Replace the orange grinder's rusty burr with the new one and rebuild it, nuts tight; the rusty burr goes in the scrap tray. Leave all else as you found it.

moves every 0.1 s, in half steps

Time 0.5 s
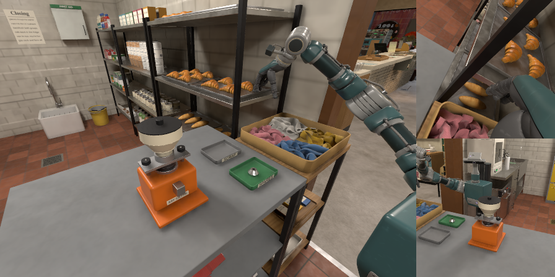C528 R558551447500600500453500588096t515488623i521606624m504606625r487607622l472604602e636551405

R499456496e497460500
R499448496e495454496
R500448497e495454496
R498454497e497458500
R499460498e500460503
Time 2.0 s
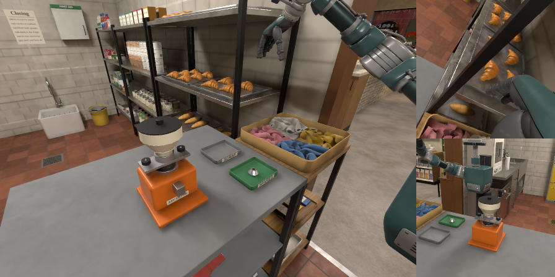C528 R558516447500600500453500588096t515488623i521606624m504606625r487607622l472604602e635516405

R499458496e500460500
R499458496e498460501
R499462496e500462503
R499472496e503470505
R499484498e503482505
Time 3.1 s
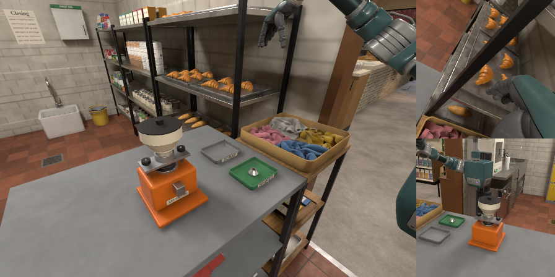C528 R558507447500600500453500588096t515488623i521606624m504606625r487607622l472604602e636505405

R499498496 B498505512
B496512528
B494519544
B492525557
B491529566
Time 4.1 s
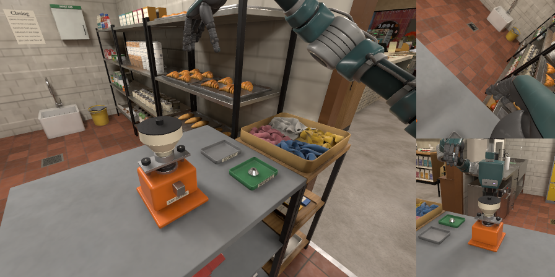C528 R491506393500600500423500564096t515488623i521606624m504606625r487607622l472604602e582505385

B496514534
B498507517
hold
hold
hold
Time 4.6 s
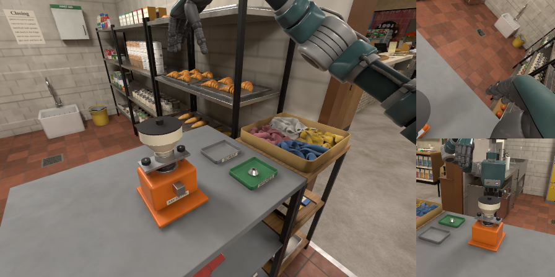C528 R486507386500600500421500561096t515488623i521606624m504606625r487607622l472604602e573505380

hold
hold
R499498494 B500500500 E497502
E479512
E448530
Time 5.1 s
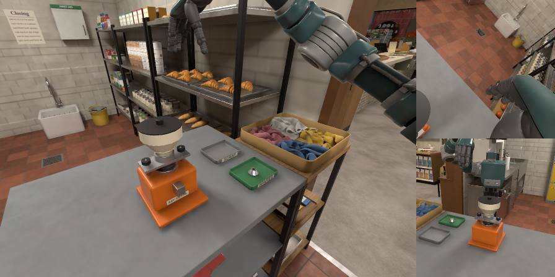C528 R486507386500600500421500561096t515488623i521606624m504606625r487607622l472604602e573505380

E416548
R501500496 E397559
E397559
E419547
E451528
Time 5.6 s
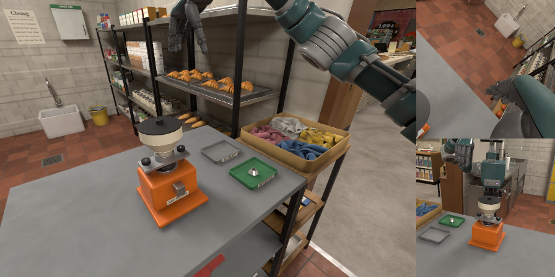C528 R486507386500600500421500561096t515488623i521606624m504606625r487607622l472604602e574505380

hold
hold
hold
hold
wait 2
R488508478500504500500t500504501i500496501m500496500r500496500l500497502
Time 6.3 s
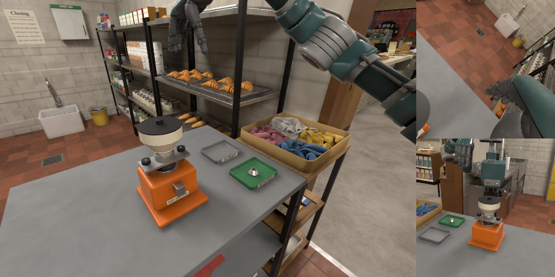C528 R486507386500600500421500561096t515488623i521606624m504606625r487607622l472604602e574505380

R473518460500508500500t500510501i500490501m500490500r500490500l500493504
R458532438500512500500t500510501i500488501m500488500r500488500l500491504
R449542427500516500500t500512500i500488500m500488500r500488500l501491504
R447550424503518500500t500512500i500489500m500488500r500488500l501492503
R449556427503518500500t500512500i500489500m500488500r500488500l500491502
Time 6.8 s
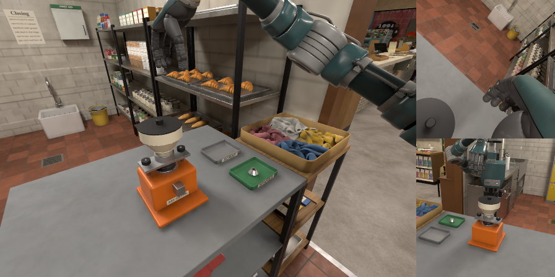C528 R475516371500600500428500570071t515504624i521589626m504590625r488590622l473593608e563507373

R452564432500518500500t500513500i500489500m500488500r500488500l500488501e456518465
R459570440500516500500t500512500i500489500m500488500r500489500l500487500e460520469
R473568457500514500500t500511499i500495499m500498499r500495500l500494500
R485560476500510500500t500499500i500499500m500499500
R496534490t500501500i500498500m500498500r500498500l500499500
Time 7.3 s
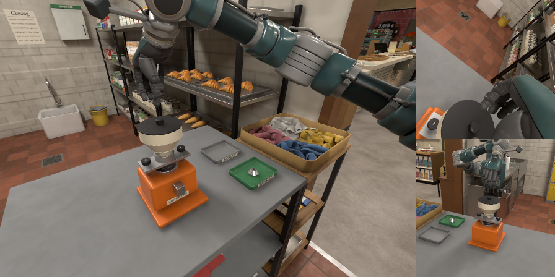C528 R465533358501600500439500579043t515519624i521576625m504578625r488577622l472579609e555513368

R500512494t501512498i500492499m500495499l500498500
Rt500501500i500498500m500499500
Rt500507499i500496500m500498500
Rt499494501i500503501m500500501
hold
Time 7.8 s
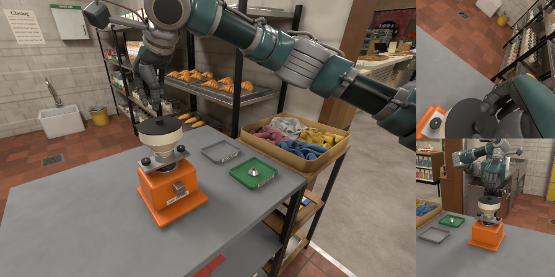C528 R465535358501600500439500579034t515524624i521572625m504574625r488575622l472577609e554514368

R502498496
R500498494
hold
hold
hold
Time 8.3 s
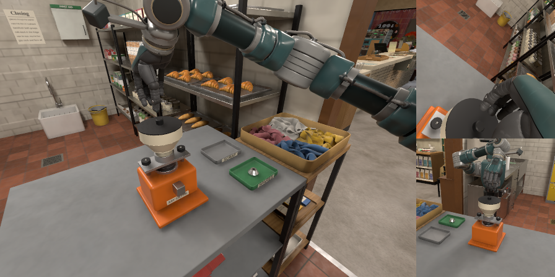C528 R465535358501600500439500579040t515519624i521574626m504575625r488575622l472577609e554514367

R505502514
R508504531500502500500
R508514534
R507524524
R503538509
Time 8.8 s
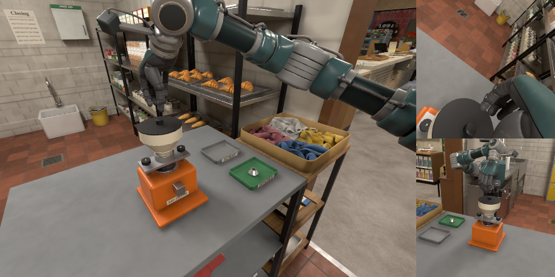C528 R466538364501600500439501579040t515519624i521574626m504575625r488575622l472577609e556516371

R501546499
R502546496
R500536497
R500520497e504506504
R502506496
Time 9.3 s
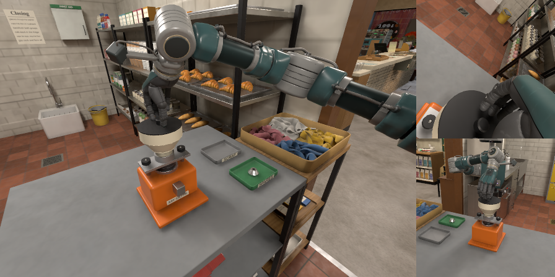C528 R466548365501600500439500580040t515519624i521574626m504575625r488575622l472577609e557521374

hold
Rt500503500i500496500m500497500r500497500l500497500
Rt500509500i500491500m500491500r500491500l500491500
Rt500512500i500487500m500488500r500488500l500487500
Rt500511500i500488500m500488500r500488500l500488500
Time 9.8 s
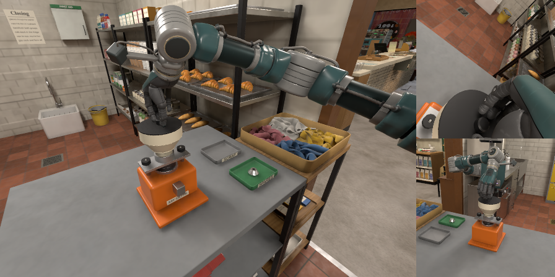C528 R467548365501600500439500580025t515527624i521566626m504567626r488567622l472569609e557521374

Ri500493500m500494500r500494500l500495500
Rt500501500m500495500r500496500l500496500
Rt501505498i500495498m500499499r500494500l500495500
Rt502512496i500492497m500498498
Rt502518494i499490496m500497498
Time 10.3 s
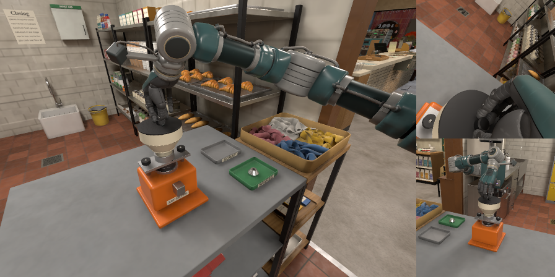C528 R467548365501600500439500580014t515531624i521560626m504560625r488556622l472559609e557521374

hold
Ri499488496m500495498r500499500l500498500
Rr500499500
hold
R500496497t503516495m501496499
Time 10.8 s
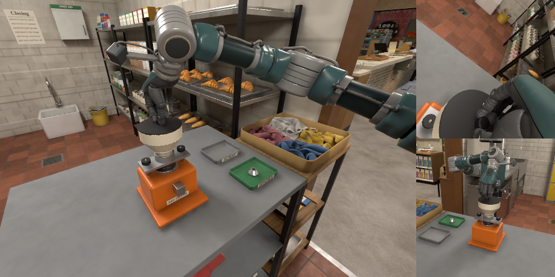C528 R467548365501600500439500580012t514533624i521560626m504560625r488554622l472556609e557521374

R500484497
R500470494
R490458484501496501500
R477454470501492501500
R457452447500488500500
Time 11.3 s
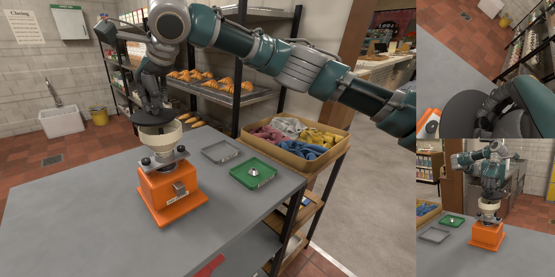C528 R463539361500600500436500577012t515533624i521560626m504560625r488554622l472556609e555517370

R442458431500486500500
R435480424500484500500e455470416
R438510426501484501500e464474421
R444542435501486501500e468500437
R452570444501486501500
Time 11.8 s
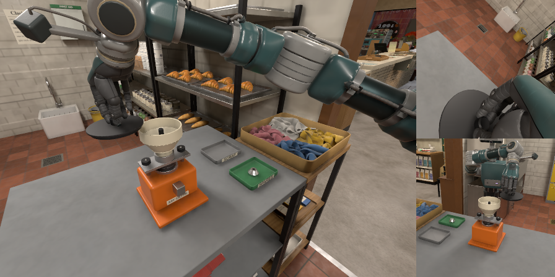C528 R447541342501600500426500568012t515533624i521560626m504560625r488554622l472556609e544512350

R460590455500484500500
R470598465500484500500
R479602473499484501500
R485606476500484503500
R489608483501484501500
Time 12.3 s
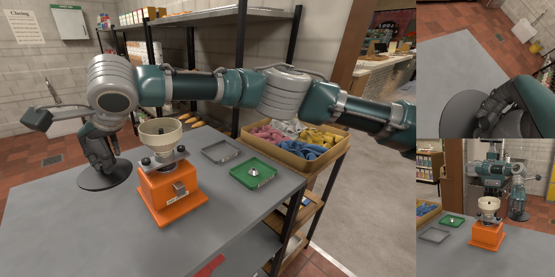C528 R439568334500600500417500556012t515533624i521560626m504560625r488554622l472556609e539526349

R492608486500484500500
R493608490500484500500
R496608493500484500500
R499608496500486500500e501560504
R500606497499486501500e499554501
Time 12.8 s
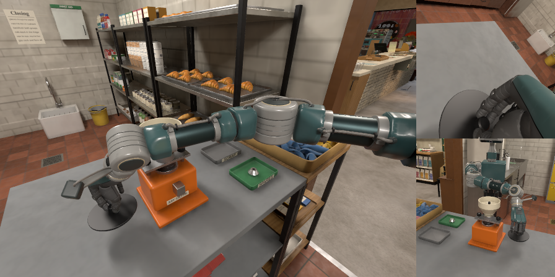C528 R438597332501600500410500543012t515533624i521560626m504560625r488554622l472556609e539543352

R500588497500488503500
R501568499501492501500
R503542497500496500500e503542494
R503520497
R503506500
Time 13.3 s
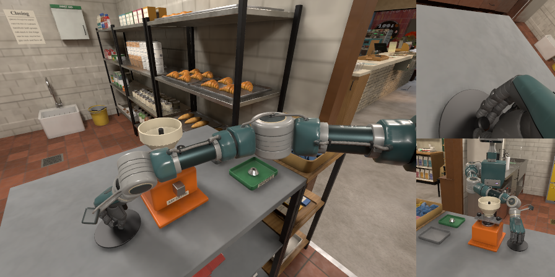C528 R438610332500600500408500539012t515533624i521560626m504560625r488554622l472556609e539553351

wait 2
R501500499t502512496i499491497
R501496499t501504499i500497499m500499500
Rt500499500i500501500m500501500r500501500l500501500
R501492499t500499500i500501500m500502500r500502500l500502500
R503482497t500499500i500502500m500502500r500503500l500503500
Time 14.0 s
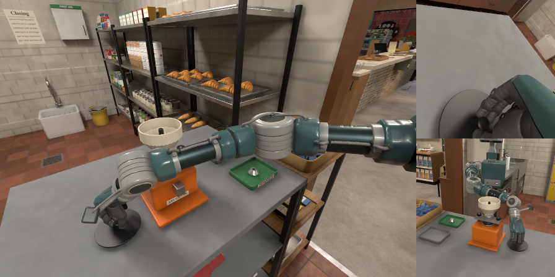C528 R437610332500600500408500539016t515531624i522561626m504561625r488555622l472557609e539553351

R504466499t500501500i500499500m500500499r500501500l500501500
R504440502500506500500t500497500i500503500m500503500r500503500l500503500
R504414502500514500500t500492500i500509500m500509500r500512500l500509500
R507400502500516500500t500486500i500515499m500514500r500518500l500515501
R510396504500516500500t500483500i499517499m500517500r500520500l500520501
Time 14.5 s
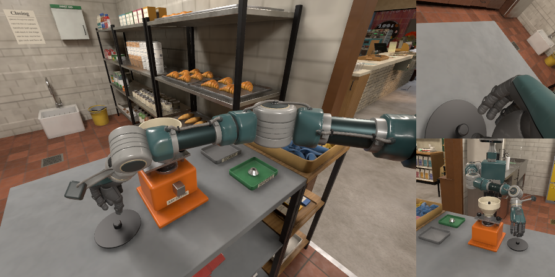C528 R438592333500600500411500546032t515523624i522570626m504570625r488567622l472567609e539544352

R512396513500518500500t500482500i499517500m500517500r500521500l498522500e500442497
R515398516500518500500t500482500i500517500m500518500r500519500l500520497e504440499
R522400520500518500500t500482500i500517500m500518500r500519499l501517495e504444502
R526402525500518500500t501482499i500517499m500518500r500515499l501515493e511446506
R532406533500518500500t501487499i500513499m500514500r500513500l501511494
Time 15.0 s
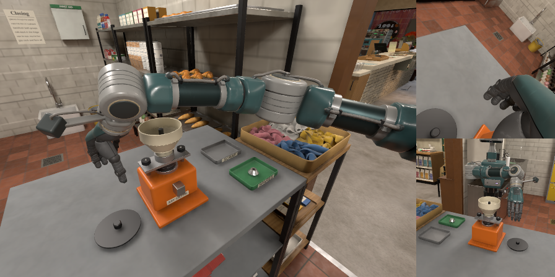C528 R443566338500600500420500560089t515495624i521598625m504598626r487598622l472598606e541529354

R537410539501516499500r500509500e519446515
R543418545501516499500i500503499e528442520
R547424552500518500500l499504498e532448528
R554436559500518500500r500501500
R558448564500518500500
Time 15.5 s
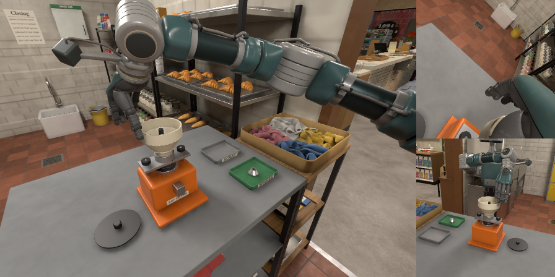C528 R454545351500600501430499572096t516488623i521603625m504606625r487607622l472603603e549515361

R559470565499516499500i500503499
R554490559499514499500
R537512539500510500500
R521524519501506499500
R507518504
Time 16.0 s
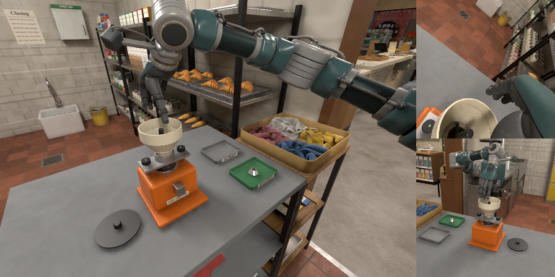C528 R465543365500600500439500579096t516488623i521605624m504606625r487607622l472604602e558515372

hold
R502500496
R502500496
hold
Rt500497499i500505498m500502499
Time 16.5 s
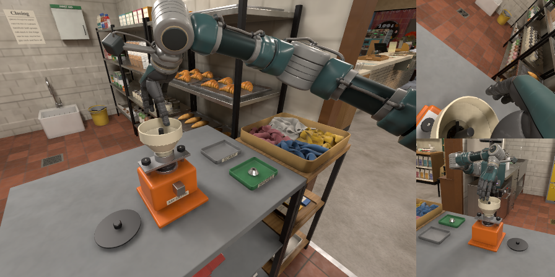C528 R466544365500600500439500579096t516488623i521605624m504607625r487607622l472604602e558516373

Rt499489495i500513493m500508495r500504498l500502499
Rt500481489i500518489m500513492r500509494l499507495
Rt499480486i500520484m500519486r500518488l499513489
Rt498486489m500513490r500519486l498515486
Rt500493493i500508492m500511491l499512489
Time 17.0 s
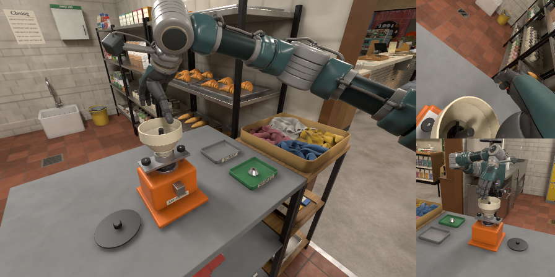C528 R466544365500600500439500579096t514465609i521628608m504626612r487626609l471617593e558516373

Rr500507494
Rt501499498l499504495
R502500496t500503502i500498502m500497503r500496503l500499501
R502510496t500505504i500495504m500495504r500494505e500500500
R500522494i500495504m500495504
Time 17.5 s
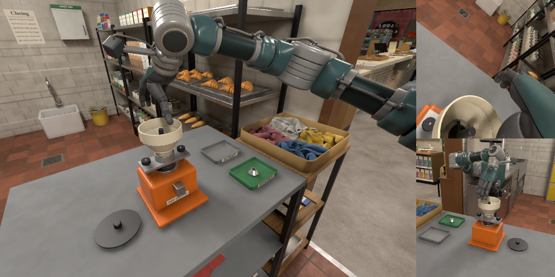C528 R466546364500600500439500579096t515467609i521626610m504627612r487626609l471619591e558516373

R502530496t500504504i500495504m500496503l500501499
R502534496t500501501i500501500m500499500r500499501
R500530497t500504502i500498501m500498501
R500522497t500501501i501500500m500501500
R500512497t500503502i500496502m500498501
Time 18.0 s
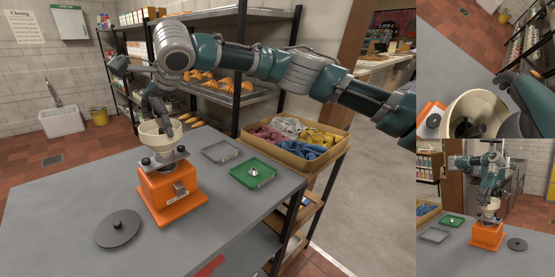C528 R466553364500600500439500579096t515471613i521624612m504624613r487624610l471620590e558519374

Rt500508504i500494503m500497501
R502500496t500499499i500501499m500499500
Rt500501501i500501500m500500501r500495504l501496504
Rt500495498r500497502l501497503
Rt500503502i500494505m500494505r500493505l501493506
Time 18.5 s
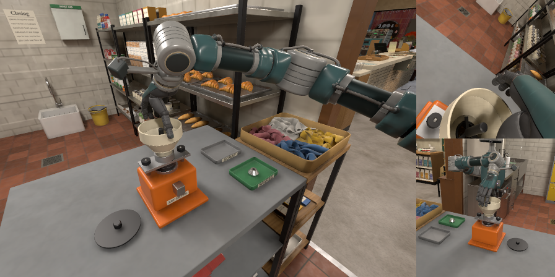C528 R466554364500600500439500579096t515473614i521622613m504623615r487621613l472617593e558520375

Rt500508505i500490508m500488508r500489507l500490508
Rt500510506i500489508m500488508r500488508l500489509
Rt500508505i500488507m500488507r500488506l500490507
Ri500486506m500488504r500488503
Rt500496498i500497501m500500499r500496501l500498501
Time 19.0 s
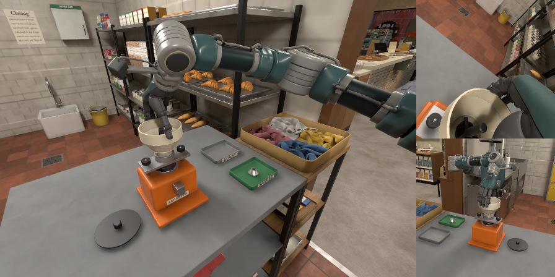C528 R466553364500600500439500579096t515479619i521607624m504606625r487603622l472602604e558520375

Rt500504500i500496501m500501499
Rt500514504i499495501m500501499r500502500
Rt500517505i499493502m500496501r500498500
Ri499491503m500493502
Rt499516503i500487504m500492502r500496501l499500500
Rt498515503r501495501
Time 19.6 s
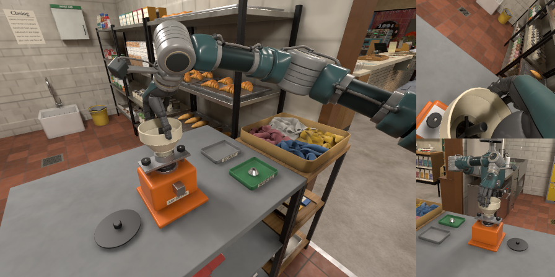C528 R466553364500600500439500579096t516485621i521609623m504609624r487606621l472599605e558520374

Rt498514503m500491502
R500498497t497514503
R500488497
R500476497
R502466496
R503462500
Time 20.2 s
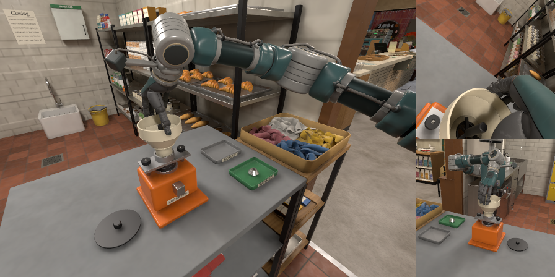C528 R465549364500600500439500579096t516484621i522608623m504608624r487605621l472598606e558518374

R507468513
R512476533
R520486561e525496523
R526498583e539502535
R530514593
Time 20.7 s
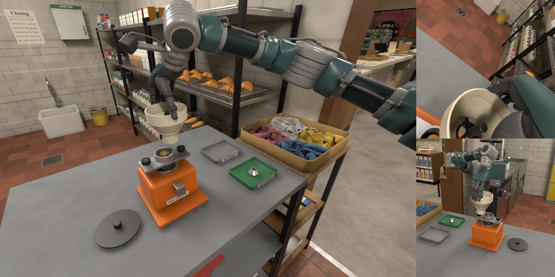C528 R469545377500600500439500579096t516484621i522608623m504608624r487605621l472599605e563516378

R529528591
R526542585t497515503i499488504m501493502r500495501l500502499
R525556578
R523570567
R520578558e528540526
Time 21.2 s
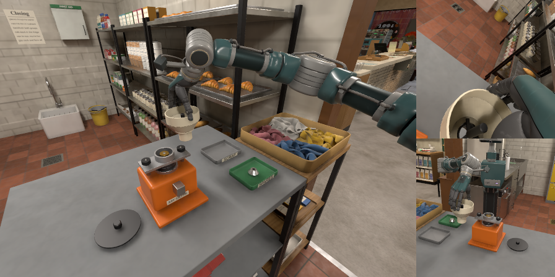C528 R476557400500600500439500579096t515484621i522608623m504608625r487605621l472600605e573525388

R515588544e522540520
R512594533e515544516
R508598523e508550512
R505594514e508550509
R504578504i499488504m501493501r501494502e501538504
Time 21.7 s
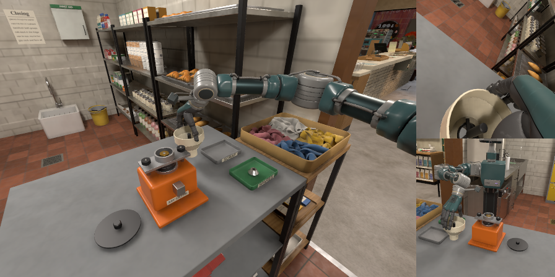C528 R479583409501600500439500579096t515484621i522608623m504608625r487605621l472600605e578537392

R501558499
R500534497
R500516497
Rt498514503r501495501
R500508497
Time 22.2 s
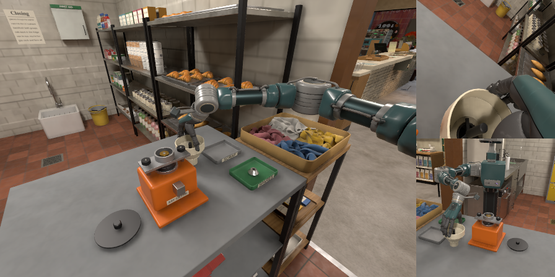C528 R479591409500600500439500579096t514484621i522608623m504608625r487605622l472600605e578541393

R500508497
hold
Rt500511503i499491503m501495501r500496501
R502502496t500504501i500497501m500498500r500499500
R502496496t500499500i500501500m500501500r500501500
R500494497t500499499i500501499m500501499r500502500l500501499
R502492496t500499499i500502499m500502499r500502499l500502499
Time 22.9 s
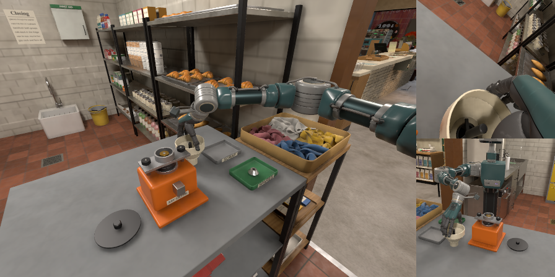C528 R479590409500600500439500579096t514481620i522609623m504609625r487606622l472600605e578541393

Rt500499498i500504498m500503498r500503499l500503498
R502492496t500496497i500509494m500507495r500507496l499507496
R501486499t502490494i500514490m500512492r500514491l500513491
R500478497t500490494i500514490m500512492r501511493l499516488
R500474497t499493495i500508494r500509494
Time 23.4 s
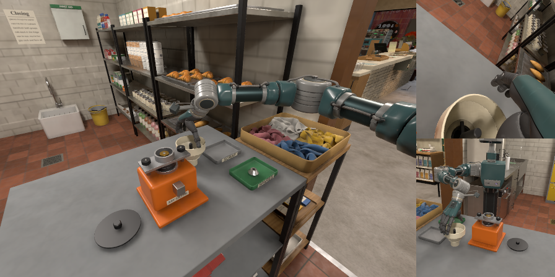C528 R479587409500600500439500579096t515470613i522623613m504622616r488620614l472613596e578539393

R500472497t499499498i500502498m500503497r500505496
R500480497t500501500l499504496
R502492496l499504496
hold
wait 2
Rt500501502i498498503m500492503r500498501l500503497
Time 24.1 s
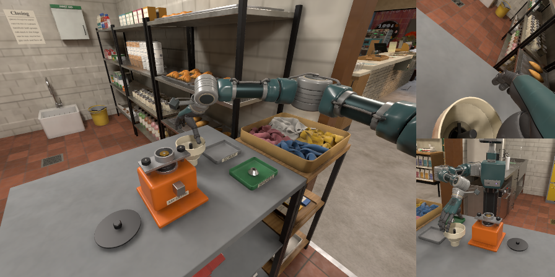C528 R479584409500600500439500579096t515471613i522623613m504624614r487624610l471617592e578538392

Rt500506505i496493506m500463503r500480506l500495504
Rt501511508i495487509m501432484r500436496l503462514
Rt503514508i496485508m502434465r502424471l506429498
Rt501512505m502460460r503443454l507431465
Rt499507502r502479463l505462455
